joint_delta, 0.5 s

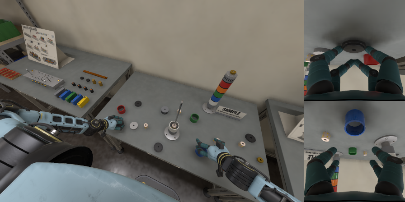R joints 28 62 -74 126 5 -46 -29, 419 -147 112, 62 29 -73, -42 91 0, 80, tips 18 -48 131, 19 48 131, -19 48 131, -19 -48 131. L joints 0 81 -61 106 -40 -20 25, 380 382 26, 67 -12 -73, 17 98 0, 50, tips 18 32 131, 19 -34 131, -19 -6 130, -19 6 130. Torso joints 755. Base. Camera 121 32 710, 57 26 -78, 41 -91 0

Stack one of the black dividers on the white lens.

R500500500500500500500501t500500500i500500500m500500500r500500500 L503533500536524493491485t500495499i500509499m500505497r500494498 B500500500
